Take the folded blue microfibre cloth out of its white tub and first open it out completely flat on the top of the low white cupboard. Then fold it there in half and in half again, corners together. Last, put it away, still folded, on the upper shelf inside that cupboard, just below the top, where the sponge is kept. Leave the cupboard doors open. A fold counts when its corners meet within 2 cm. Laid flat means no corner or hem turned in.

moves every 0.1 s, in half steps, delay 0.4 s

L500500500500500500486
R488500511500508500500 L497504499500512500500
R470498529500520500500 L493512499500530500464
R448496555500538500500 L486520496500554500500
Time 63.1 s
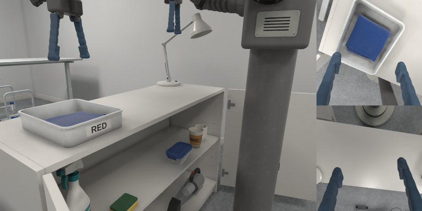C515 R519487509500600500470500405124e562438579 L434511418500600500530500595124e486463355

R425494576500552500500 L482530496500574500460
R412492590500562500500 L478534493500588500460
R403492599500568500500 L477538494500594500460
R400496601501572502500 L476538493500598500500
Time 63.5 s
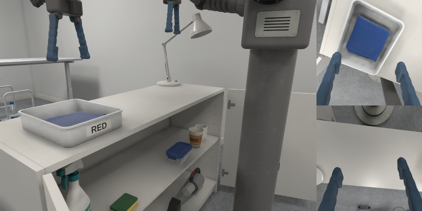C515 R515486513500600500462500407124e563438579 L433512418500600500541500591106e486464356

R398500597503574501474e483506489 L476538493500598500500e500550521
R398508589503576501500 L474538494500600500500
R403514574503578501460 L476538493501600502500
R407522563503580501460 L476538493499600503500
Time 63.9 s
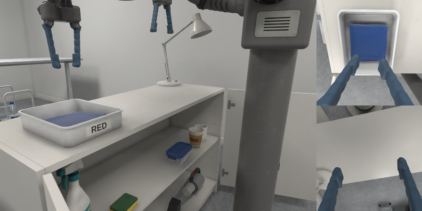C515 R501485527501600499433500426124e563438580 L429518417500600500578499562044e485470358

R408528553503582501460 L476538493499600503500
R407532547501582502471 L477538494498600501500
R408536544501582502473 L475538495500600500500
R417534540502574504500 L478536493500592500500
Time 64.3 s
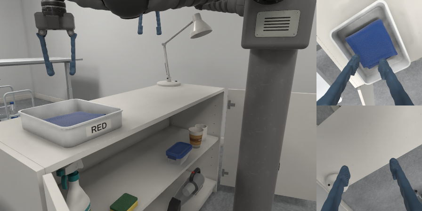C515 R486487539501600499409501458077e558439577 L426523416500600500599499514044e485478361

R429530533504564503500 L481532494501578502500
R449522523503546501500 L486522496501556502500
R470512512501528502500 L493512499501534502500
hold
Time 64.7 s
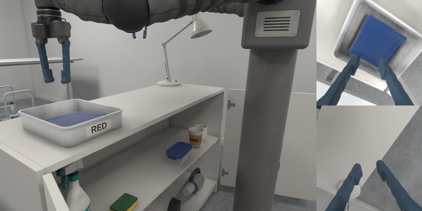C515 R473492547501600499400501500034e551442570 L422529415501600500593499462044e486483365

R494502501
hold
hold
R500500500 L500504500
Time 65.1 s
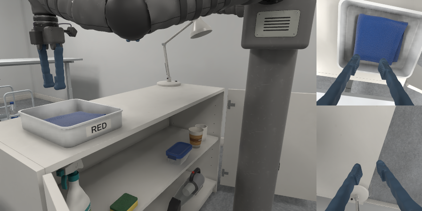C515 R466494550501600500402501520034e546444567 L420532415500600501581500441044e486486367

L501522506498498501500e502518512
L501544515498496501500
L502574529500494500500
L502594538500492500500
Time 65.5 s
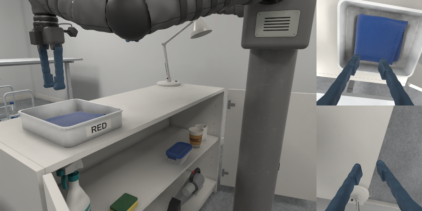C515 R466494549500600500402500521034e546444567 L420532415500600501580500440044e486486367

L504608541500490500500
L505608543500492500500
L504594534500492500500
L502576526
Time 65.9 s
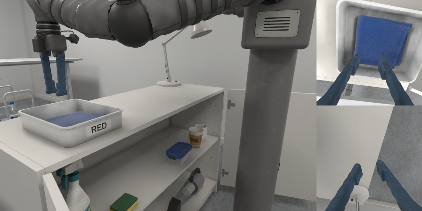C515 R466494550500600500402500520034e546444567 L420541418500600500582500442044e487491370

L501558515
L501544506
L501530502
hold
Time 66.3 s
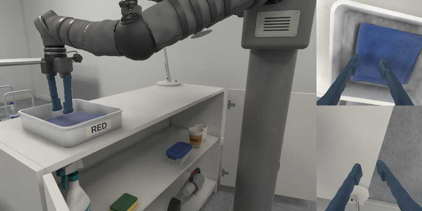C515 R466494549500600500402500520034e546444567 L421556424501600500584499446044e489498376

hold
hold
hold
L501506502500500500490
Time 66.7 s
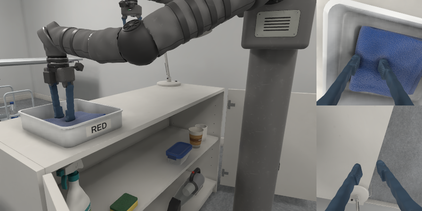C515 R466494549500600500402500520034e546444567 L421561425501600500584500446043e489500377

L501506502500500500490
L501506502501500502490
L500506500501500502490
L500506500501500502490
L500506500500500500490
L500506500500500500490
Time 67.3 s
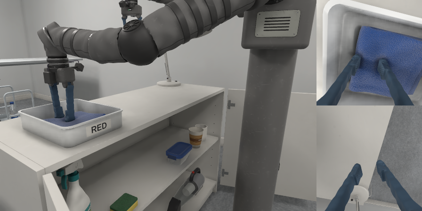C515 R466494550500600500402500520034e546444567 L421561425500600500584499446034e489500378

L500504500500500500490
L500504500500500500490
L500504500500500500491
L500504500500500500491
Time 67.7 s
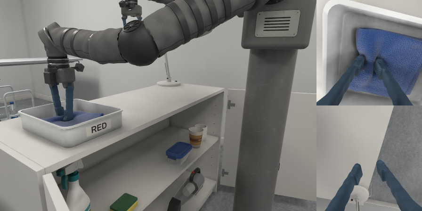C515 R466494550500600500402500520034e546444567 L421561425500600500584500446024e490500378

L502504499500500500492
L502504499500498500494
L502504499500498500494
L504488498500498500494
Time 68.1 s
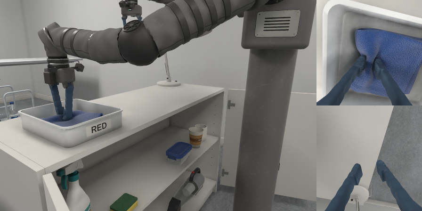C515 R466494550500600500402500520034e546444567 L421561425500600500584500446013e490500378

L509460495
L514424492
L520386487
L525362487
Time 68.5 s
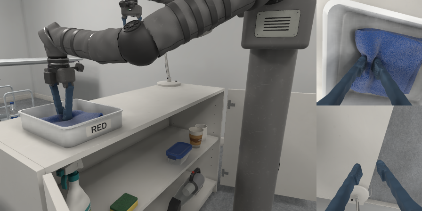C515 R466494550500600500402500520034e546444567 L421561425500600500584500446011e490500377

L528348489501496497500
L532344501501488497500
L537346514501474497500
L549360537501462497500
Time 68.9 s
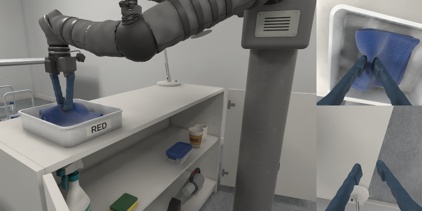C515 R466494549500600500402500520034e546444567 L423550424499600500585501447011e489497374

L567384562501452497500
L583416587501448497500
L596448603499446498500e479444529
L601474614500448496500
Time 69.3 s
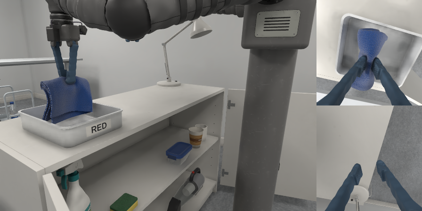C515 R466494550500600500402500520034e546444567 L429524425499600500589501455011e485482366

L604488619501448497500
L606496623501450497500
L606498623501450497500e481472571
L605500621501450497500e483474579
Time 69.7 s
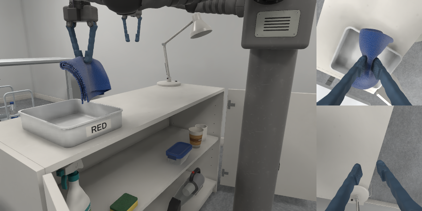C515 R466494549500600500402500520034e546444567 L440514437499600500597501477011e482473367

L605504621502450499500e486478584
L608508617502452499500e489478590
L609514616502452499500e493480592
L610520613502452499500e497484597
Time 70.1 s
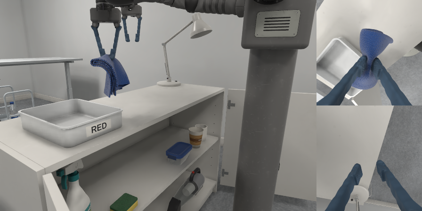C515 R466494550500600500402500520034e546444567 L458513457500600500600500506011e479467379

L611524611502450499500e502486601
L615528609502450499500e506490605
L614528607500452500500e511490610
L614530607502452499500e518492615
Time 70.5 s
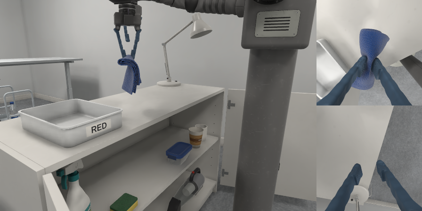C515 R466494549500600500402500520034e546444567 L475515475500600500595500531010e477464393

L614530607502452499500e524494618
L613534605502448499500e531496617
L614542603502444499500e537500616
L589558573502448499500e532516585
